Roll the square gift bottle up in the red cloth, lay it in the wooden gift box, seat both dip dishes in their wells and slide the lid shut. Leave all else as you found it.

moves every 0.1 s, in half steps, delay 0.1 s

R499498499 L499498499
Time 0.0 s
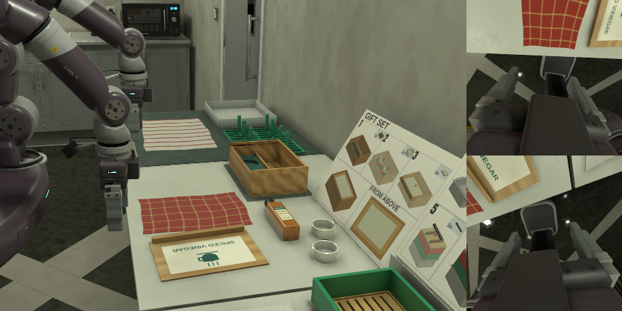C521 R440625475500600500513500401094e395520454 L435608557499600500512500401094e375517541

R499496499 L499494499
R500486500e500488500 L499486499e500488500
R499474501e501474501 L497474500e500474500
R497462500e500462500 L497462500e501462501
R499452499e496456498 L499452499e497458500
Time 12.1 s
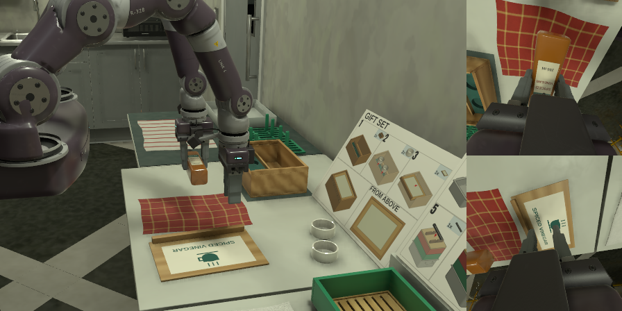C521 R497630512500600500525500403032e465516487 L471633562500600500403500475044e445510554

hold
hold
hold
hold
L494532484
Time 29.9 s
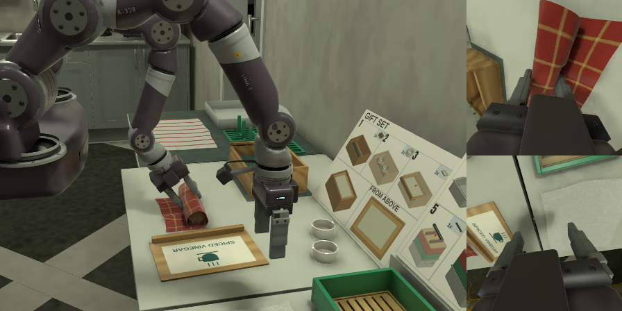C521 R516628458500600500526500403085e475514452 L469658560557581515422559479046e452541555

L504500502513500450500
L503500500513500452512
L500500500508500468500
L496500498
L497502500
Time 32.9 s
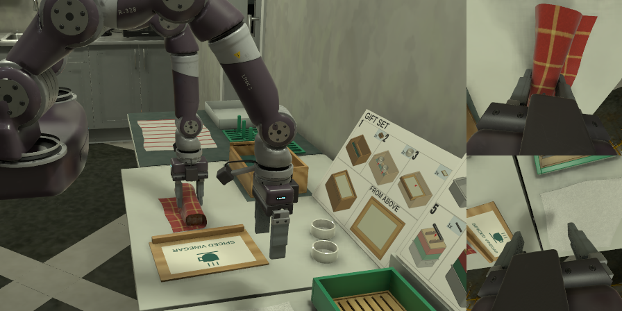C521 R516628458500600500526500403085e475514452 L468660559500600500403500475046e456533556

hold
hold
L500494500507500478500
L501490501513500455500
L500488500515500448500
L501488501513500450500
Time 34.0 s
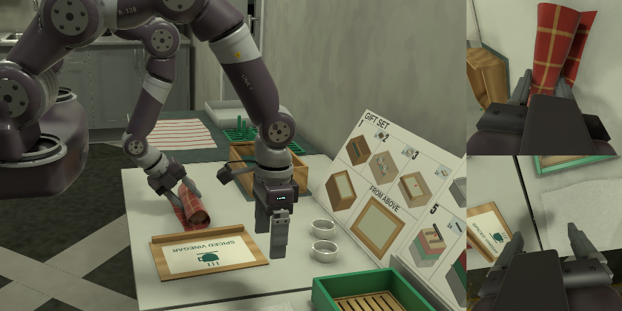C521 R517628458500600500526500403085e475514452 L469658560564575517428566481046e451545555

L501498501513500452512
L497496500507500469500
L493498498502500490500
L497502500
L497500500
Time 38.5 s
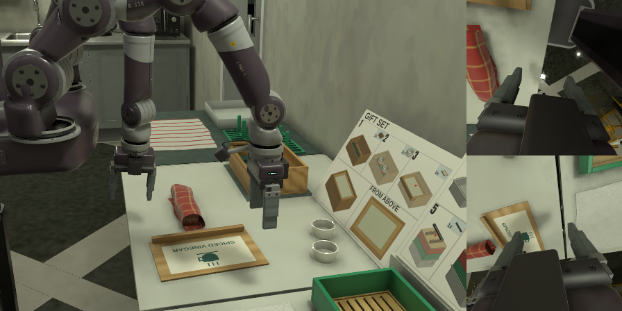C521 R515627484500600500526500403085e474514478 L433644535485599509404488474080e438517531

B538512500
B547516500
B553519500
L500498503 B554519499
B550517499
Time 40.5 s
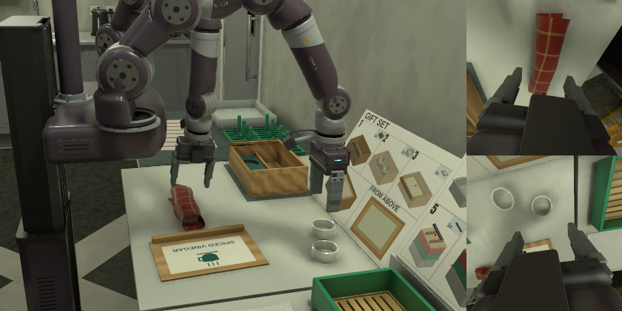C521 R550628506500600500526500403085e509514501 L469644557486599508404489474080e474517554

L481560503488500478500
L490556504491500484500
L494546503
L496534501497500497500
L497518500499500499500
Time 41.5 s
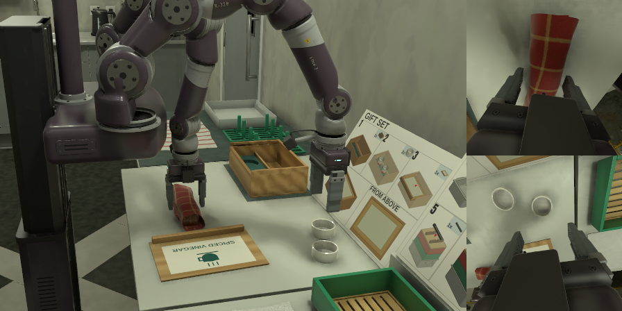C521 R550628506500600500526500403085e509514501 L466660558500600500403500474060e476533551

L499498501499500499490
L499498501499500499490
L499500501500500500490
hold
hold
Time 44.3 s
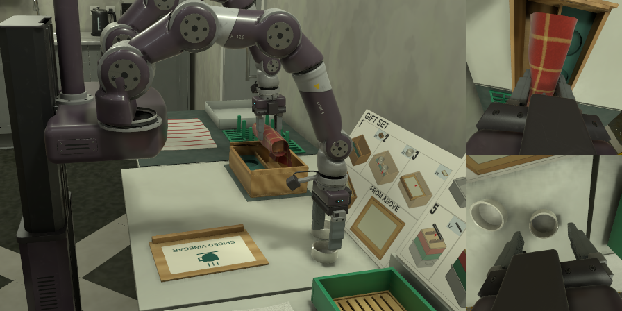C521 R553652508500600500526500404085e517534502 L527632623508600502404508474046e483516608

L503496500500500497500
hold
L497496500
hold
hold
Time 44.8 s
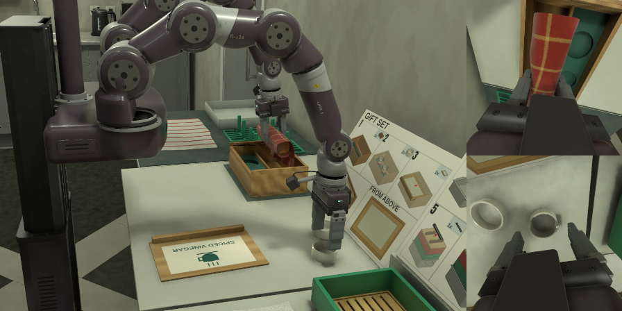C521 R553652507500600500526500404085e517534502 L529632624512599503404512474046e484517609

L499496499
hold
hold
hold
hold
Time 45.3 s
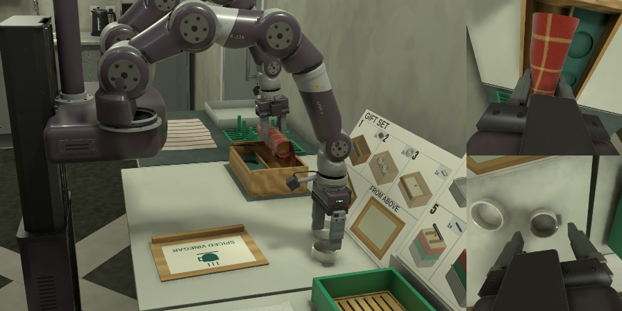C521 R553652507500600500526500404085e517534502 L529632624512599503404512474046e484517609

hold
hold
hold
hold
hold
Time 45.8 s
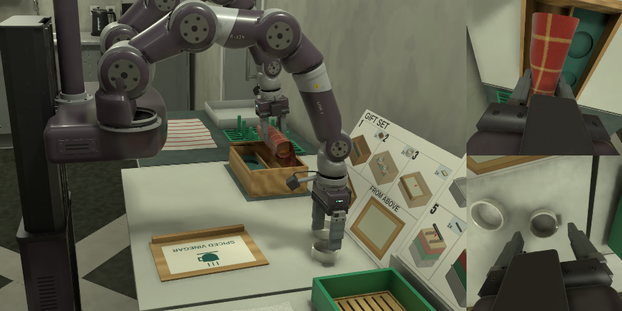C521 R553652507500600500526500404085e517534502 L529632624512599503404512474046e484517609

hold
hold
hold
R497522500500500500494 L502520493
R499544501 L508546488501498499500
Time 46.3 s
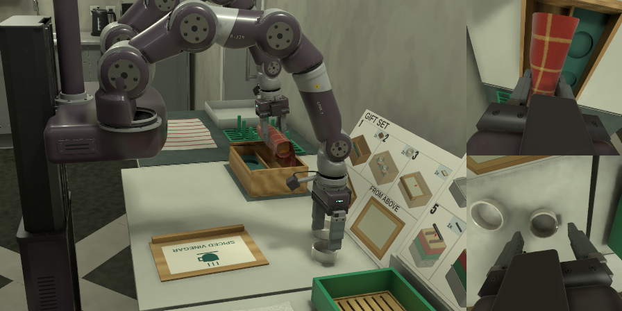C521 R553652508500600500526500404084e517534502 L529633624512599503404512474046e484517609

R499544501 L513554491
R499530501500500500460 L517544498
R497514500501500499460 L511542503
R497504500501500499490 L506542503
R497506500500500500490 L504544502
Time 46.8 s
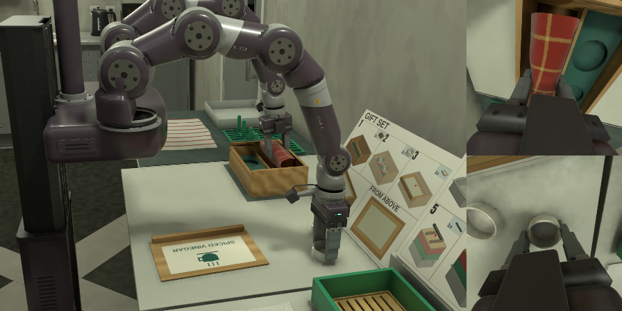C521 R553660508500600500527500404060e519542503 L532647622512599503404512473046e489528609

R497506500500500500490 L503544500
L499538499
L497526500
hold
L499500499
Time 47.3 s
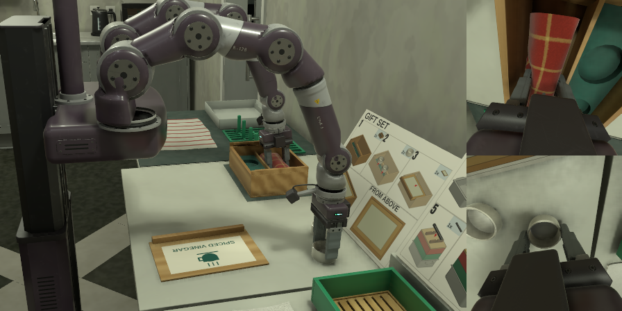C521 R553660508500600500527500404060e519542503 L533657623512599503404512473046e492539610

L499496499
hold
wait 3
L501496499
hold
hold
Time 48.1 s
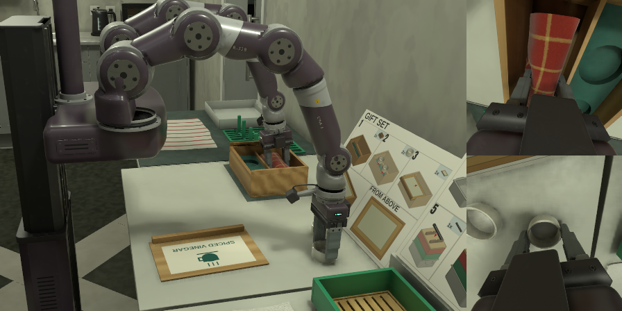C521 R553660508500600500527500404060e519542503 L533657623512599503404512473046e492539610

hold
L499498499500500500510
L499498499500500500505
hold
L496496498
L497498500
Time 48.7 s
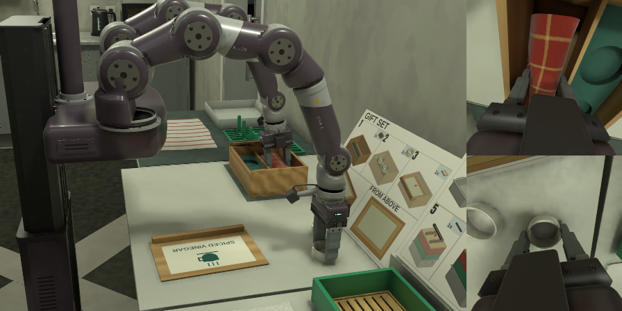C521 R553660508500600500527500404060e519542503 L533657623512599503404513473051e492539610

hold
hold
hold
R494488508
R488460522
R482438549 L496480498
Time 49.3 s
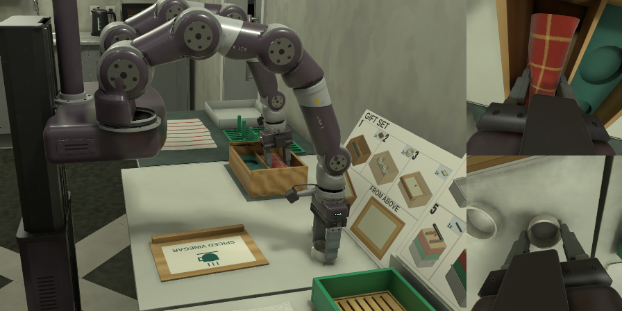C521 R553660508500600500527500404060e519541503 L533657623512599503404512473051e492539610

R470440582 L490444498
R462448603 L487412498498500504500
R459452609 L487398498497500514500
R462452609 L477408502495490518504
R462454609 L457432507494472517500
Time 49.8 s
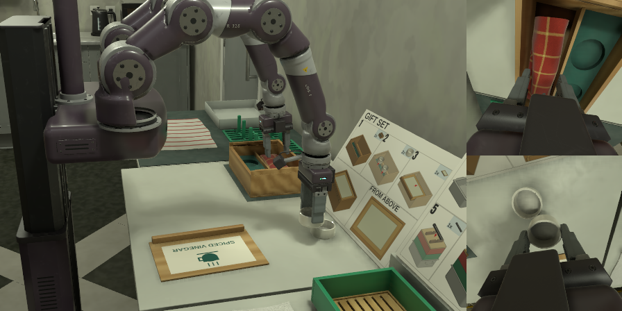C521 R545646529501600499527499404060e512528517 L532642622508600503404509473051e489526608

R462456609 L434458514495454510505
R460456610 L419478518497444506500
R459464612 L410490520499438501505
R458476614 L407494520499436501500
R460486616 L409494519499436501505
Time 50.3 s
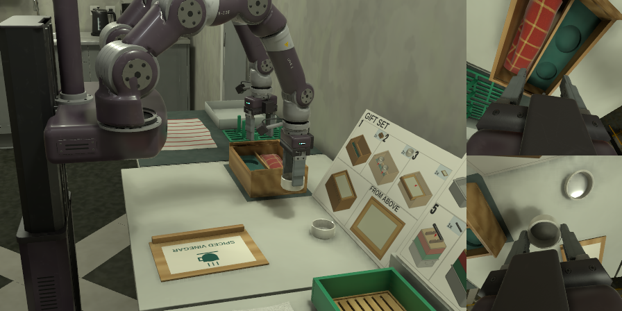C521 R535635558500600499527499404060e501522534 L515632626501600500422501437065e480514611

R460494616 L410494520500436503500
R460496616 L409494519500438503505
R460498616 L409494519500438500500
R458498617 L409494519500436500505
R458498614 L409494519500436503500
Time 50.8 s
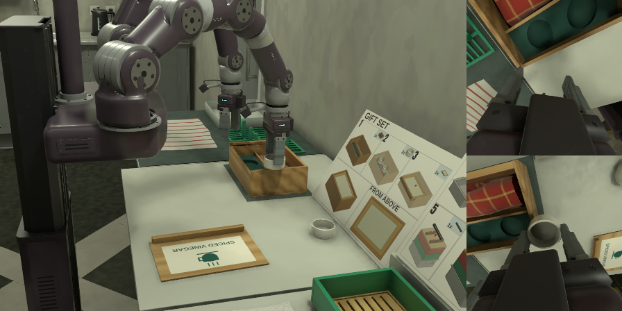C521 R525634588500600499527499404060e492528550 L492630632501600500469500405075e469507618

R466514593 L410494518500436503505
R479540557 L410494518501438501500
R490544525 L429496511500452500500
R495524507 L464496503499476501500
L489498500500492503500
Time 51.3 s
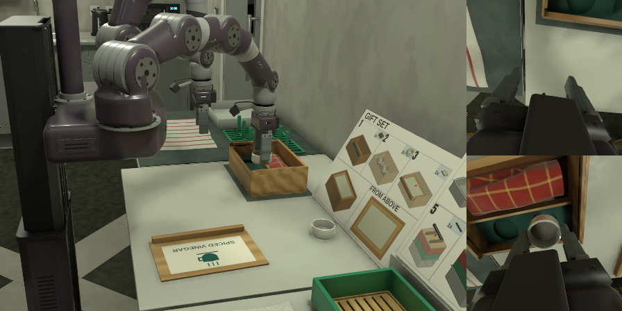C521 R517640609500600499527499404060e487544560 L470629637501600500522500403085e457503624

R500498497
hold
hold
hold
hold
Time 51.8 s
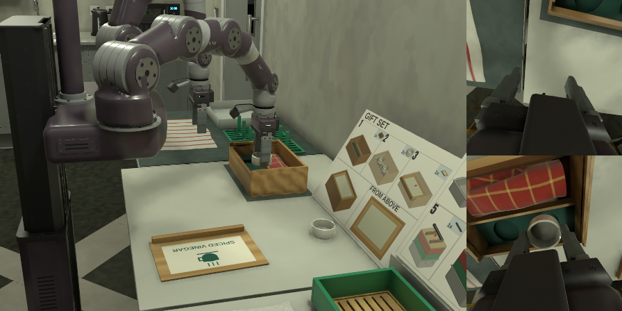C521 R517641609500600500527500404060e487544560 L468629637500600500526500403085e457503625

R499496496 L497498497
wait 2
L499498496
hold
R496500496
R488518492
R482536489
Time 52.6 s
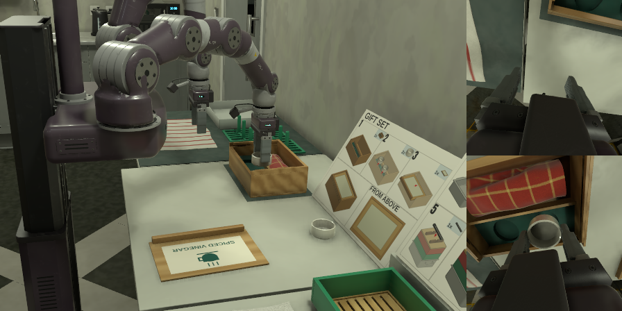C521 R517641609500600500527500404060e487544560 L468629637500600500526500403085e457503625

R485542489
R493540495
R497534497
R499526499
R499514499
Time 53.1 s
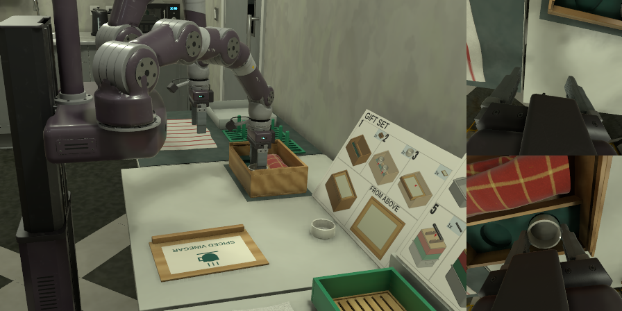C521 R515651607500600500527500404060e487551561 L468629637500600500526500403085e457503625

hold
hold
hold
R497502497500500500512 L499498499
hold
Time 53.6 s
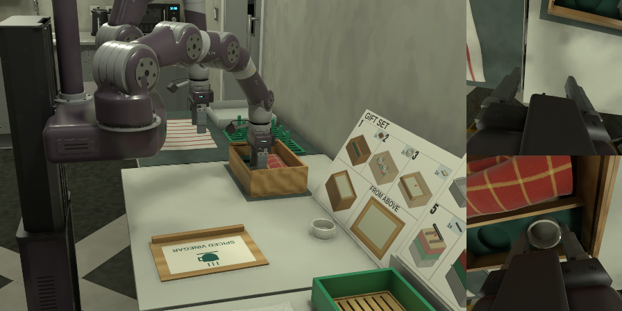C521 R515653607500600500527500404064e487553561 L468629637500600500526500403085e457503625

R500498497
R500496497
hold
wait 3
R499478499
R499444499
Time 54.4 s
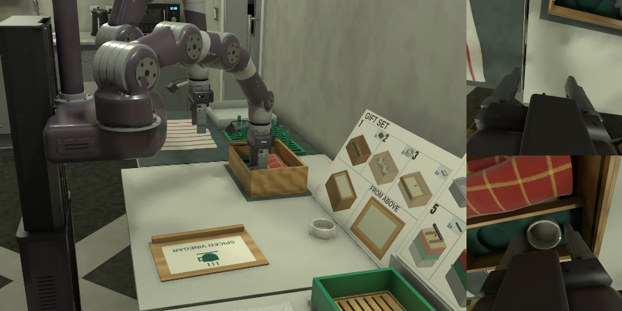C521 R515653607500600500527500404072e487553561 L468629637500600500526500403085e457503625

R497412494
R495396486
R493410460500500500503
R489444420
R483474390 L517500477500504497500
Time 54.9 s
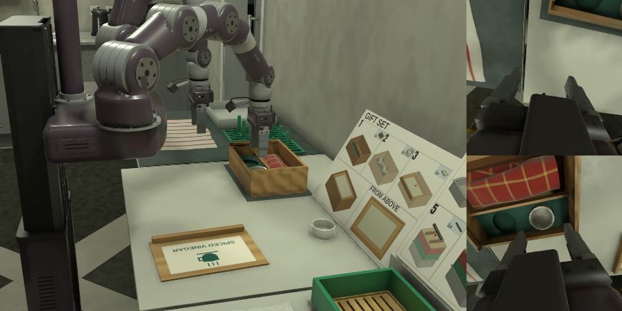C521 R514634604500600501527501404074e486533557 L468629637500600500526500403085e457503625

R481488379 L549502438502510496500
R482494378497502500500 L575504410502514493500
R484494376 L583506399502516493500
R482494378499500501504 L582504400502518493500
R481496379 L583504402502518493500
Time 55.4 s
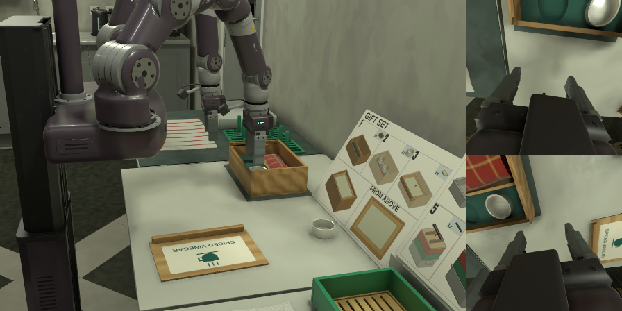C521 R511630575501600501526501403075e486515544 L481631621503600501517501402085e467504613

R481496382 L586502402500516492500
R481494379 L588502400500516492500
R481494376497502500503 L588500397499516490500
R481496376 L589500396498516491500
R482496392 L580500407498516491500
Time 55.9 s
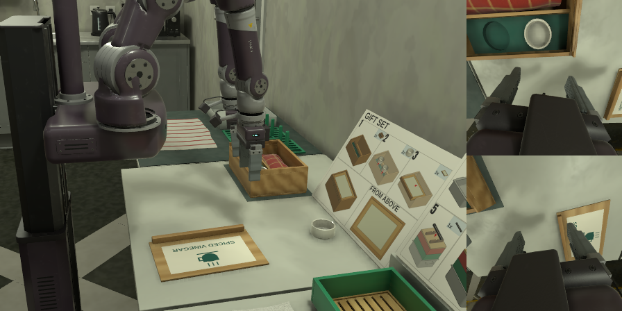C521 R507628544501600501526501403082e488506528 L502633597510599501503501400085e481507594

R484496414 L564500425499514493500
R487496430 L552500438499510496500
R488496437499500501503 L548502443499508496500
R488496422 L557508432499510493500
R484496400 L569514415498514491500
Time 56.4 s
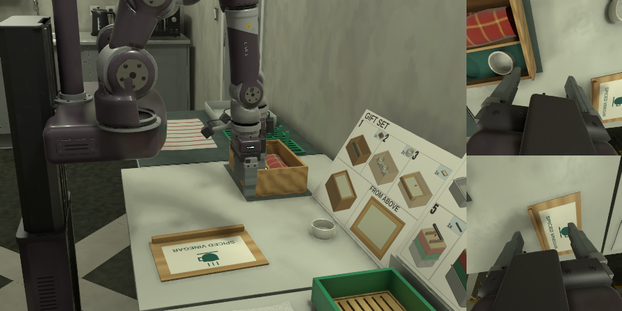C521 R504628521501600501525501403085e490502514 L519635578514599499492500400085e486511581

R486496417 L578516404498516491500
R493498460 L579518400498518491500
Re510498496 L579520403496518493500e525554447
L579520406496518493500e526558452
L579520406498516491500e517570454
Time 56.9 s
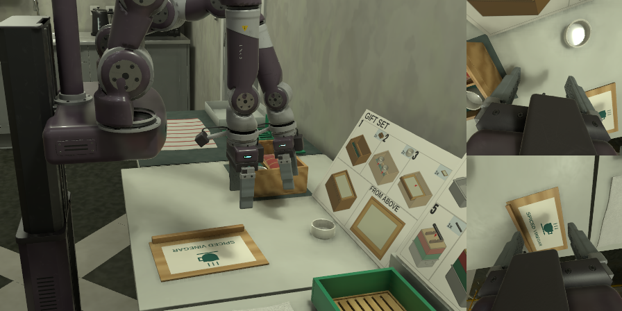C521 R503627506501600500525500403085e492501504 L539640554520598495478500403085e491524567

L577522407498516491500
L558538427498514491500
L533560459
L511552485
L501524499
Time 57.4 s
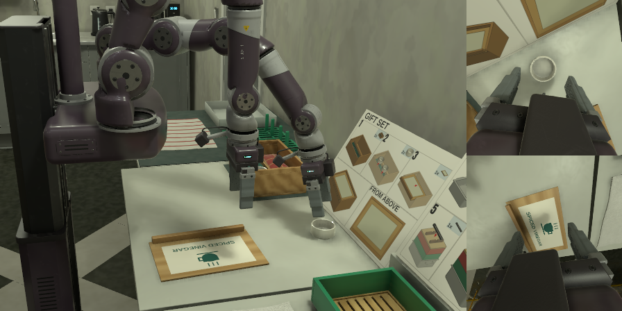C521 R503627506500600500525500403085e492501504 L555650534523597492466500406085e494545557

hold
hold
hold
hold
hold
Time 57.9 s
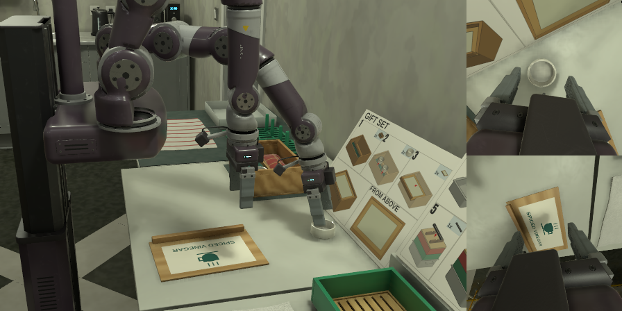C521 R503627506500600500525500403085e492501504 L556653534524597491466500406085e495548557

R497500506 L498498504
hold
hold
L499498501
hold
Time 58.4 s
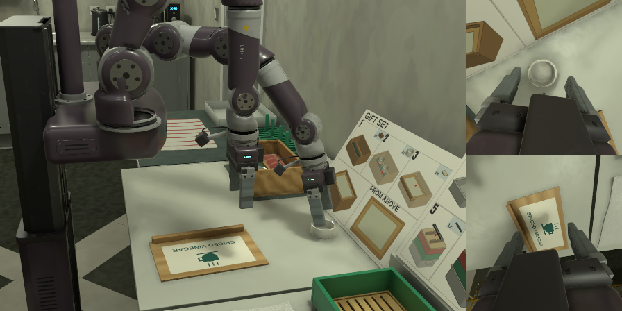C521 R503627507500600500525500403085e492501504 L556653534524597491466500406085e495548557

L499504501500500500494
L498526504
L497542506
L498538504
L499524501
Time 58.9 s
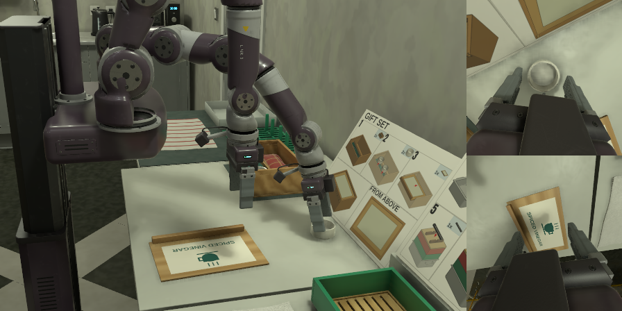C521 R503627507500600500525500403085e492501504 L556660534524597491466500406079e495554557

hold
L496502501
hold
L499498501499500499460
L499498501499500499460
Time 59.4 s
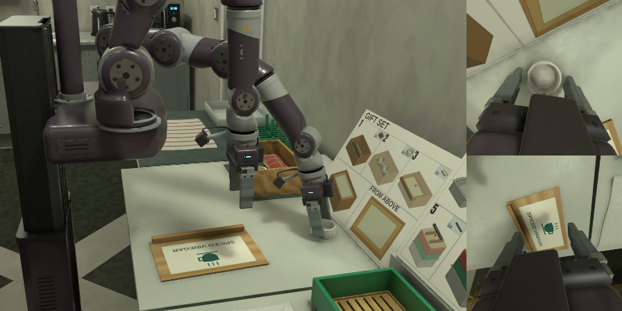C521 R503627507500600500525500403085e492501504 L556662534524597491466500406079e495557558

L499498501500500500460
L499498501500500500490
L499498501500500500490
L497498503500500500490
hold
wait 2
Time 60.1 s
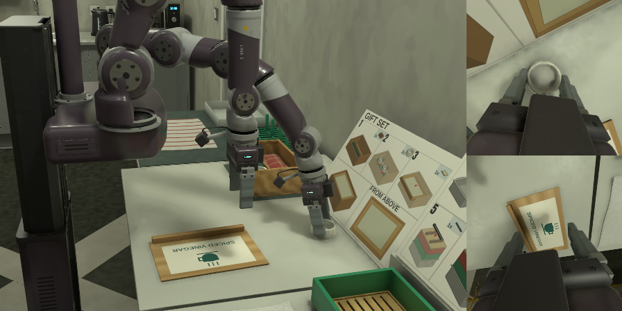C521 R503627507500600500525500403085e492501504 L556662534524597491466500406061e495557558

L497498500
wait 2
L491466517500496500500
L480438535500490500500
L469430564499482501500
L455440590499474501500
L449444604497472503500
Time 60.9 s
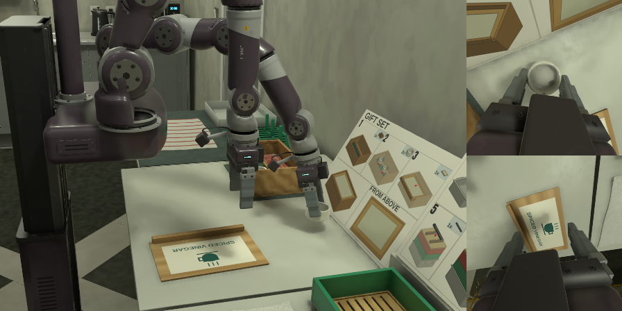C521 R503628507500600500525500403085e492501504 L552651544525596492475499403061e495543561

L448448605497472503500
L450448606497470503500
L449450604499470501500
L446460610499470501500
L446472612500472503500
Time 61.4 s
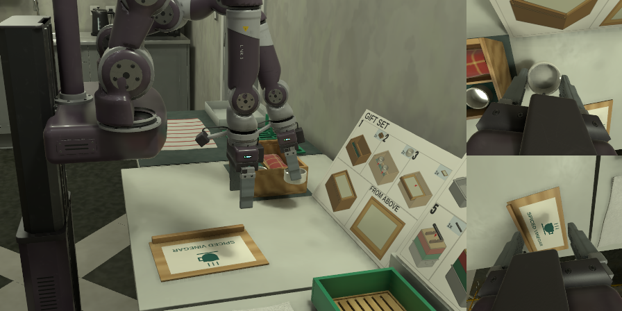C521 R503627507500600500525500403085e492501504 L539638570527596496501496400061e492521575

L447486617501474501500
L446496618503476500500
L445498621503476500500
L444498622503476500500
L443498624504474502500
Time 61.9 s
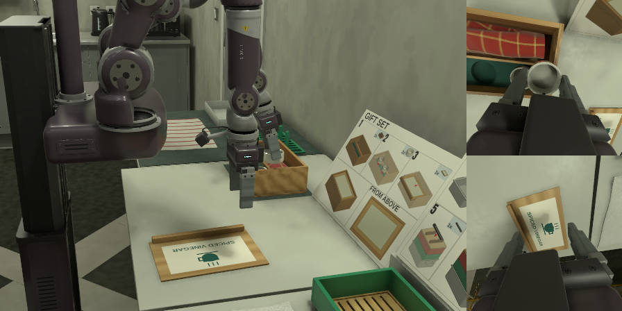C521 R503627507500600500525500403085e492501504 L526635599526596503524497403061e488513593

L443498621504474502500
L443498621504474502500
L444504614504476502500
L460526580503484500500
L478548544503492500500
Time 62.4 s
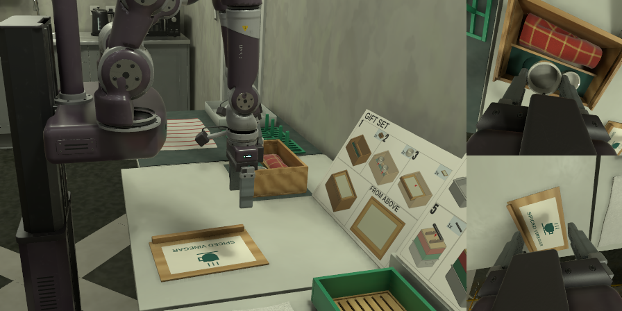C521 R503627507500600500525500403085e492501504 L512636629524597510544499410061e481512613

L489538518503496500500
hold
hold
hold
hold
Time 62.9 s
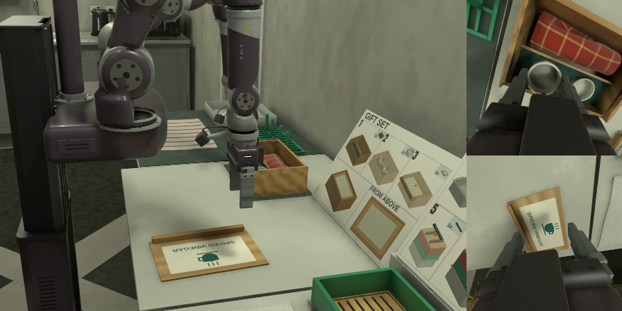C521 R503627507500600500525500403085e492501504 L510643632523596512546500411061e482518618

hold
L497522494
L496544490
L496546493
L496536496
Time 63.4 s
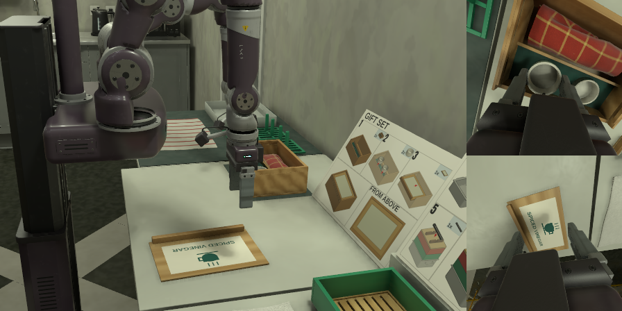C521 R503627507500600500525500403085e492501504 L510649631523597512546500411061e484523618

L497528497
L499522499
L500510500
L497502500
hold
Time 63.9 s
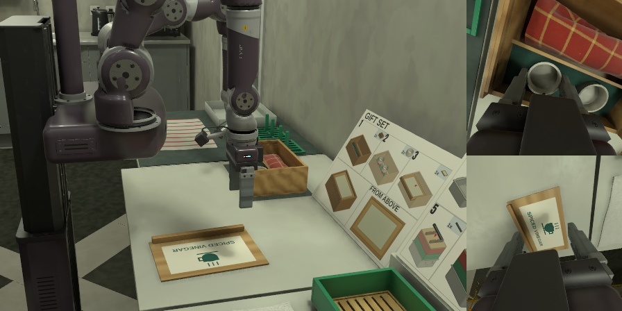C521 R502627507500600500525500403085e492501504 L510655631524596512546500411061e486529619

hold
R485520531500496500488 L497502500500500500511
R471542560500494500477
R460552572501494499500
R449550569501494499488
R422552560501494499500
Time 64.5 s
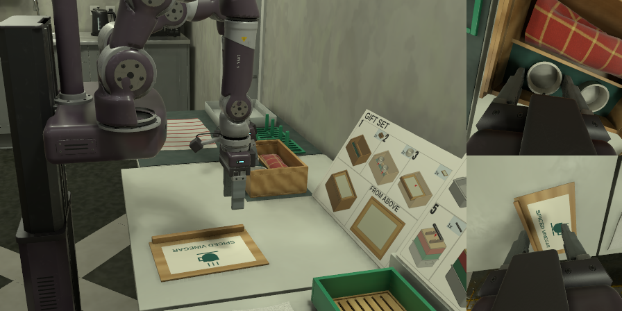C521 R497635517500600500528500404062e492508514 L510655631523597512546500411072e486529619

R403554548503492500500 L499498499
R423544525 L497488497
R456532505 L493476495
R476528495503500500500 L492470494
R479526492 L492468494
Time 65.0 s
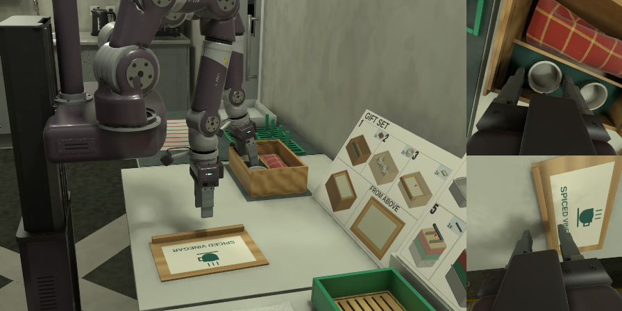C521 R480647526501600500533499405050e485521531 L509653631523596512546500411072e486527619

R476526495 L492470494
R479520498 L493458495494500508500
Re411502424 L492432497486500526500e492474500
Re402492405 L484420512482502536490
L463430537486506532500
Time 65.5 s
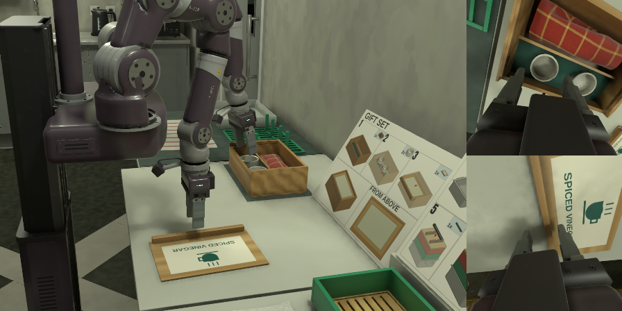C521 R475653526500600500533500405050e481527530 L508642630516598508546499411072e482517617

L451452564491510519482
R500500500 L444478587495514510500
L439490599498516504488
L435492598501516501500
L432490595503516500487
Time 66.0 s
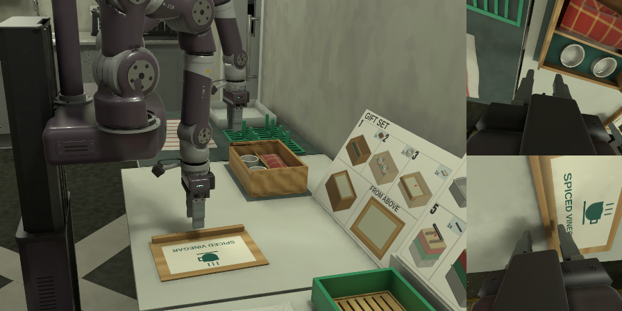C521 R475653526500600500533500405050e472526522 L496631648501600499537499407038e471510628

L431488593501514501500
L443490577501512501500
L469496540
L491498511
hold
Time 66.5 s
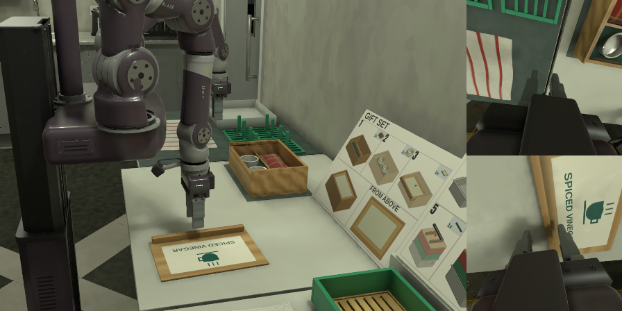C521 R475653526500600500533500405050e472526522 L482629668501600499527499404025e460511640

hold
hold
hold
R497498497 L497498497
hold
